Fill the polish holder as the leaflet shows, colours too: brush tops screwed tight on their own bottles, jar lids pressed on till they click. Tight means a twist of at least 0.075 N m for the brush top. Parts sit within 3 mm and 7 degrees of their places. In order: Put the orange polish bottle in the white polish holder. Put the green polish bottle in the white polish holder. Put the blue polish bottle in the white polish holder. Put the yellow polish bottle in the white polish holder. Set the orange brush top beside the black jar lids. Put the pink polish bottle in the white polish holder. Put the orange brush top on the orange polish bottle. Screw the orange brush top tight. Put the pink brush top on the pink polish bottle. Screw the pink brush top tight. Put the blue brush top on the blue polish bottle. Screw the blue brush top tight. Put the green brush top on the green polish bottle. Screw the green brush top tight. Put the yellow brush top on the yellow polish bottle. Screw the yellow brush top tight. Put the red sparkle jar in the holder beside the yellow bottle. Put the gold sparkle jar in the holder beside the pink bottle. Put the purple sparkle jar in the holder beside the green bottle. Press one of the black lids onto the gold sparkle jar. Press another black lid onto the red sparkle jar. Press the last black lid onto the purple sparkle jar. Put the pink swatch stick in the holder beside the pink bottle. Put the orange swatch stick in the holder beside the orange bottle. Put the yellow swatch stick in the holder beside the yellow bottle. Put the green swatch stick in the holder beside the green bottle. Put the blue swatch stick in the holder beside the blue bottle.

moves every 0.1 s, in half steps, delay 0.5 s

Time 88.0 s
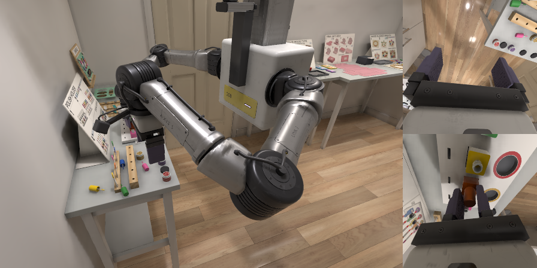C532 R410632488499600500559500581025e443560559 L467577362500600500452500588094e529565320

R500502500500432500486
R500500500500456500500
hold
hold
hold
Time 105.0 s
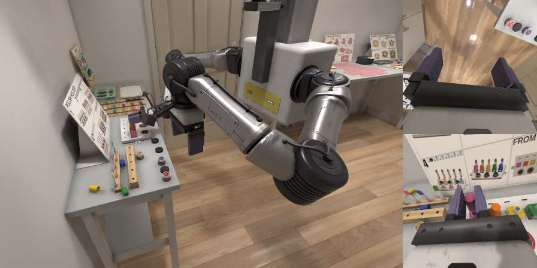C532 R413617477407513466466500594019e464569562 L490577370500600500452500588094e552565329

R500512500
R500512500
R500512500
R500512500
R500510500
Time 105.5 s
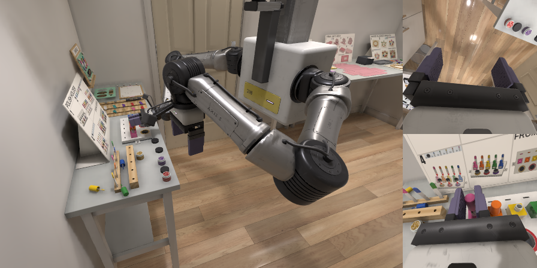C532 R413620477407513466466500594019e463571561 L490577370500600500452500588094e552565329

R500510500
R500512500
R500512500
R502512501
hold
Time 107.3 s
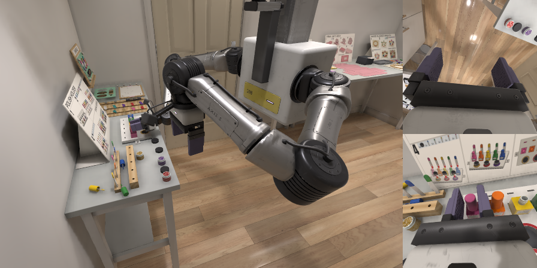C532 R413626477407513466466500594028e463574559 L490577370500600500452500588094e552565329

R497510500524500437500
R500510497526500433500
R503510500525500435500
R504510501524500437500
R503506503522502438500e484464469 Le500500500
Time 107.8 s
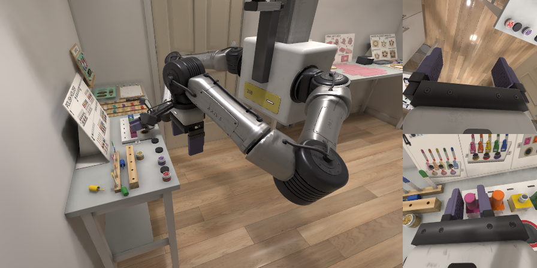C532 R412628477415542469466500594028e463568560 L491577371500600500452500588094e552565329

R504506501524502437500e484490466
R509506502526500431500
R510506500524498432500
R506500499520500444500
R507500501516500459484
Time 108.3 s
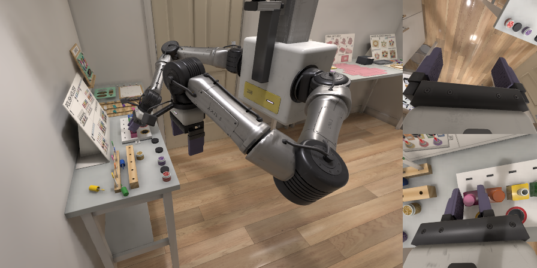C532 R412630477448583482466499594028e459555555 L490577371500600500452500588094e552565329

hold
R503500500502500494500
hold
hold
hold
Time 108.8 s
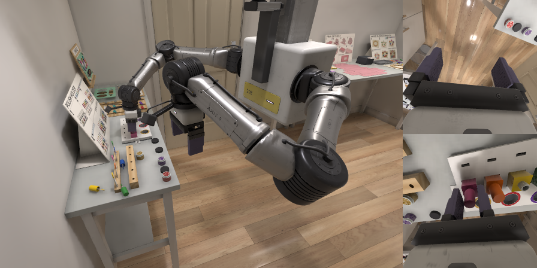C532 R414631477499600500465500594028e454554543 L490577370500600500452500588094e552565329

hold
hold
R500500500500508500500
R500500500500530500500
R499500502500552500500
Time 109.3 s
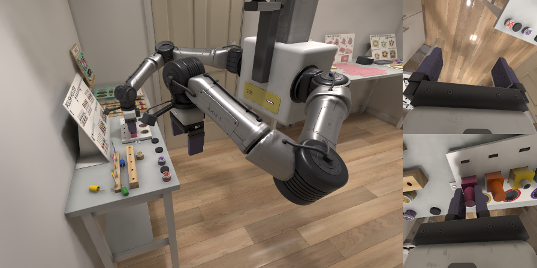C532 R414631477500600500466500594019e453554542 L490577370500600500452500588094e552565329

R500500503500574500500
R500502503500592500500
R500502500500606500500e500496497
R500500500501612498500
R500500500501614498500
R500502500500614500500e500496497
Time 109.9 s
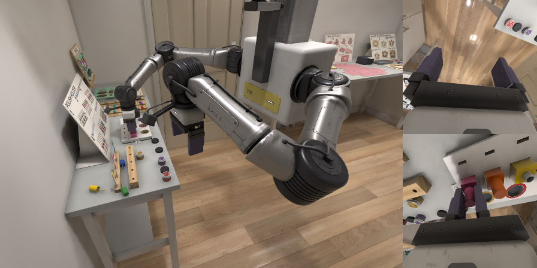C532 R414631477500600500491500600019e454555543 L491577370500600500452500588094e552565329

R500502500500616500500
R500502500500616500500
R500502500500616500500e500500500
R500502500500614500500
R498502499500616500500e500496497
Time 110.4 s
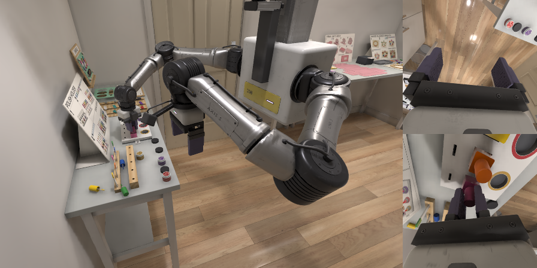C532 R414631477500600500578500563019e453554542 L490577370500600500452500588094e552565329

R498502499500616500500
R498502499499616502500e498498496
R498502499499616502500
R498502499499616502500e500496500
R497502500499616502500
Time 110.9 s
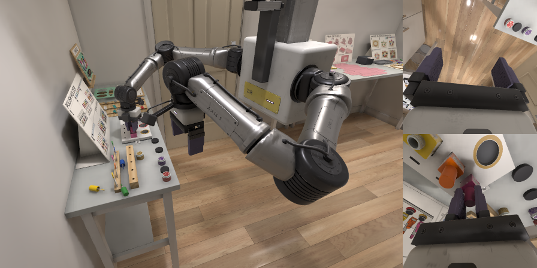C532 R414631477500600500589500454019e453554542 L491577371500600500452500588094e552565329

R497502500499616502500e500492497
R497502500500616500500
R497502500502614501500
R497502500502616501500
R499502502500616503500e500496500
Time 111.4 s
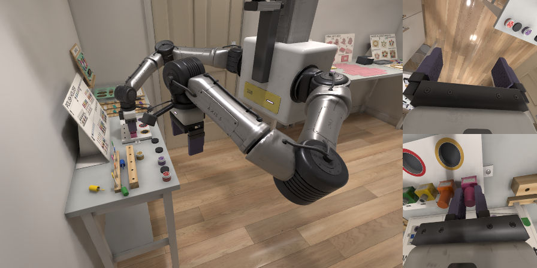C532 R415631477500600500515500401019e453553542 L491577371500600500452500588094e552565329

R499502502499612502500
R499502502500604500500
R499502502500592500500e500494497
R500502500502574501500
R500502500502554501500
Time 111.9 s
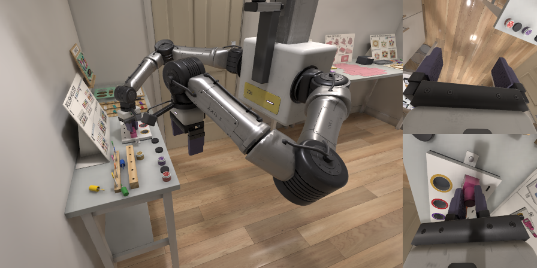C532 R414631477500600500415500447019e453552541 L491577370500600500452500588094e552565329

R500502503502528501500
hold
R500500503500500500500
hold
R499502502500500500514
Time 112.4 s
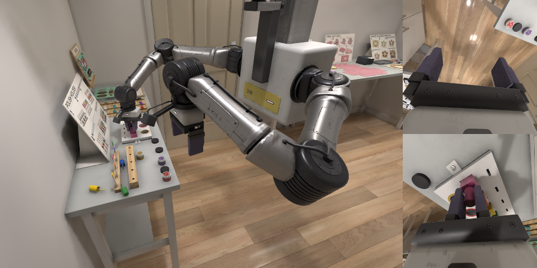C532 R414631477500600500402500519019e453551541 L490577370500600500452500588094e552565329

R499502502500500500506
hold
R500502500502498501500
R501500498
R501498498
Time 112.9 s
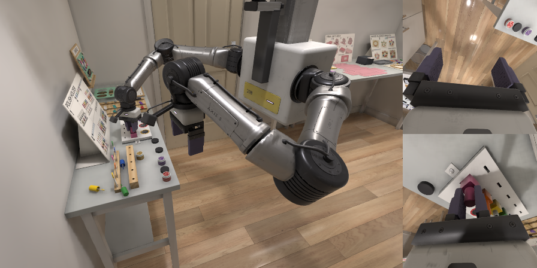C532 R414631477500600500403500523019e453551541 L490577370500600500452500588094e552565329

R500498500500492500500
R500500500500472500500
R500500500500450500500
R500500500500426500500e500500500
R500500500500408500500
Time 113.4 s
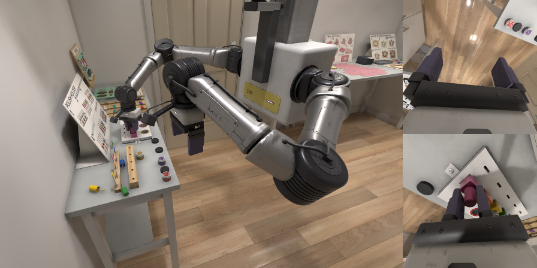C532 R414631477500600500402500522025e453551541 L490577370500600500452500588094e552565329

R500500500500394500500
R500500500500388500500e500500500
R500500500500386500500
R498498499500384500500
R500500500501384498500e500504500
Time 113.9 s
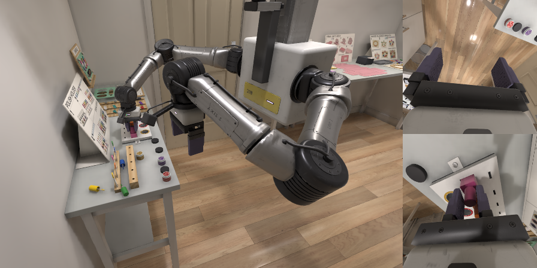C532 R414631477499600500404500471025e453552541 L491577370500600500452500588094e552565329

R499500502500384500500
R500500500500384500500
R502502501500384500500e500500500
R500502500500386500500
R498500499500386500500
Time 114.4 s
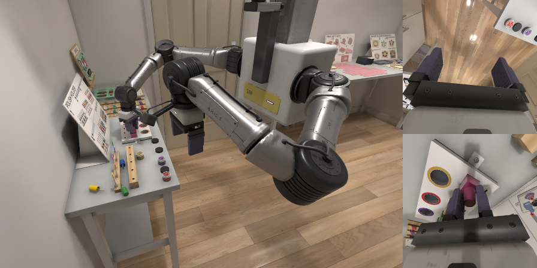C532 R414631477500600500476500403025e453553542 L490577371500600500452500588094e552565329

R500500500502384501500e500504500
R502500501500384500500
R500498500500384500500e500498500
R499500502500384500500
R498500499500386500500
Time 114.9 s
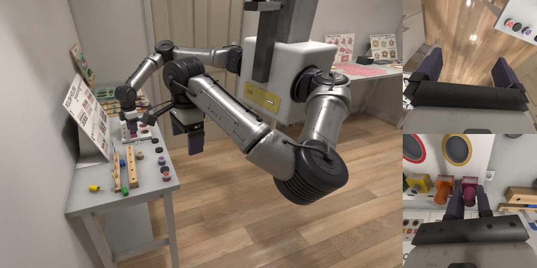C532 R414632477500600500572500431025e453554542 L490577370500600500452500588094e552565329

R500502500500386500500e502500501
R502500501500384500500
R500500500500386500500
R500500500500394500500
R500500500500408500500e501500498
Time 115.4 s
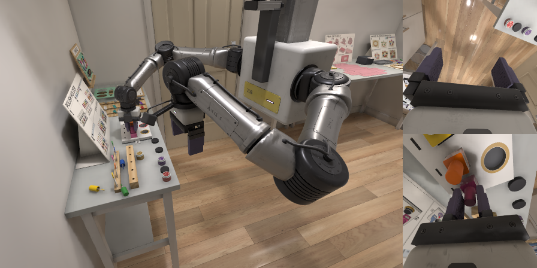C532 R414631477500600500596500529025e453555542 L490577370500600500452500588094e552565329

R500500500500426500500
R498498499500448500486
R500500500500474500500
hold
hold
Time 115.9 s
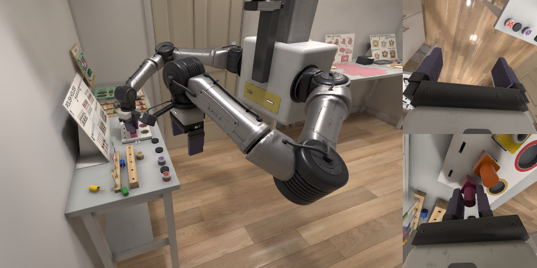C532 R414632478500600500530500595025e453555543 L491577370500600500452500588094e552565329

hold
hold
R500500500500508500492
R500500500500528500500
R500500500500552500500e498494499 Le501500498
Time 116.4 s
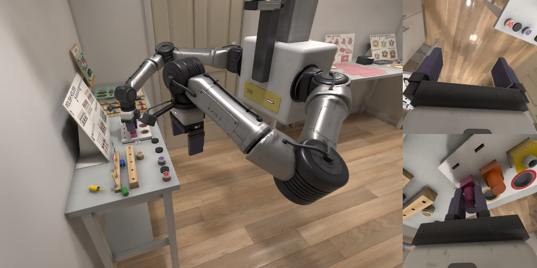C532 R414631477500600500507500600019e453555543 L490577371500600500452500588094e552565329

R500500500500576500500
R500500500500592500500
R500500500500604500500e502494501
R499500502502612501500
R499500502502616501500
R499500502500616500500e500500500
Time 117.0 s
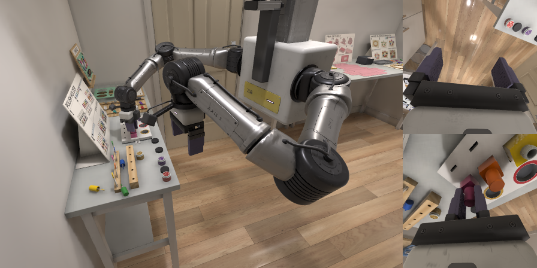C532 R414631477500600500540500591019e453555542 L491577370500600500452500588094e552565329

R499500502500616500500
R500500500500616500500e500494497
R500502500500616500500
R500500500500616500500
R500500500500616500500e500494497
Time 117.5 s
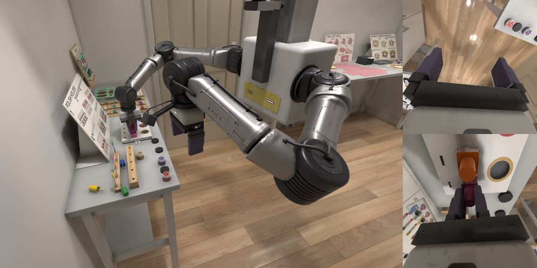C532 R414632477500600500597500526019e453554542 L491577370500600500452500588094e552565329

R500500500500616500500
R499500502500616500500
R499500502500616500500e500498500
R499500502500616500500
R500500500500614500500e500492497
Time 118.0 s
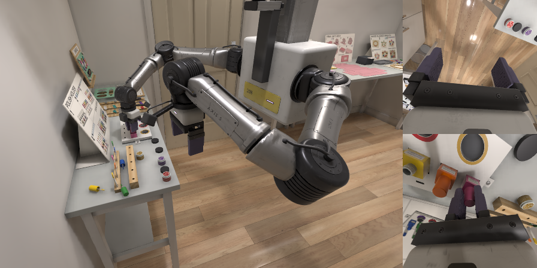C532 R414632477500600500570500429019e453554542 L491577370500600500452500588094e552565329

R500500500500614500500
R500500500500616500500
R499500502500616500500e498498496
R499500502500612500500
R499500502502606501500
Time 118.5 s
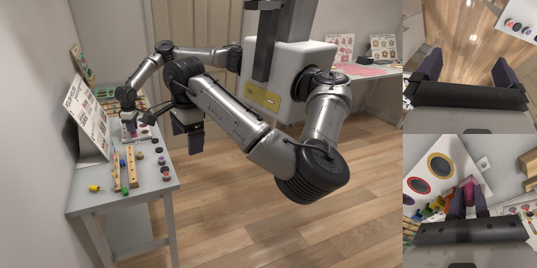C532 R414632477500600500473500404019e453553542 L490577370500600500452500588094e552565329

R500500500500594500500e500494497
R500500497500578500500
R500500497500556500500
R498500499500528500500
hold
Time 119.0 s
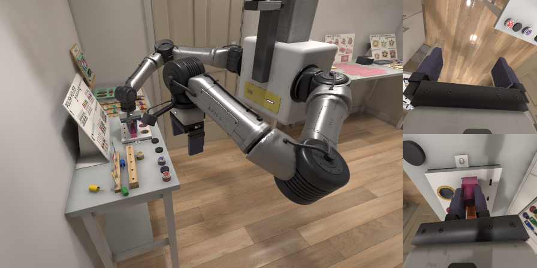C532 R414632478500600500404500473020e453552541 L490577370500600500452500588094e552565329

hold
R500500500499502502514
R500500500499502502509
hold
hold
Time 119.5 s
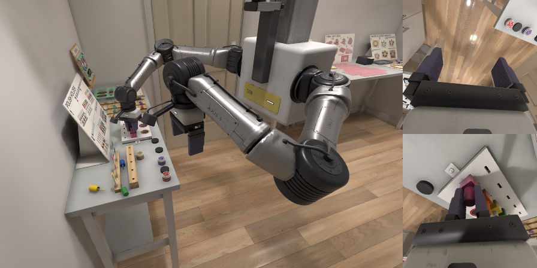C532 R414632477500600500402500522019e453552541 L491577370500600500452500588094e552565329

hold
hold
hold
hold
R500496500
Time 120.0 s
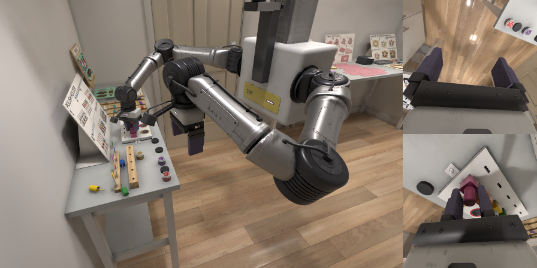C532 R414632477500600500403500522031e453552541 L490577370500600500452500588094e552565329

R500484500
R501472496
R503464484500496500500
R508466462500488500532
R514474432500480500500e486484447
R521486408501474498500e483488426
R524494395500470500500e483498416
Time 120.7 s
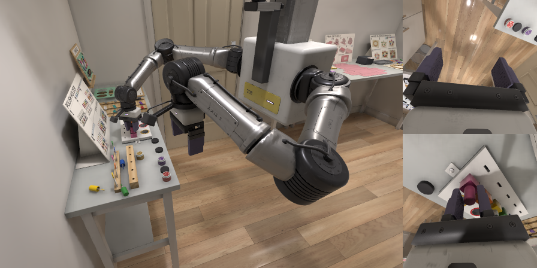C532 R415629477500600500403500522028e453550542 L490577371500600500452500588094e552565329

R525498394500468500500e487500412
R526500392500468500500
R525500394500470500500
R525504394500470500500
R524510398499470502500
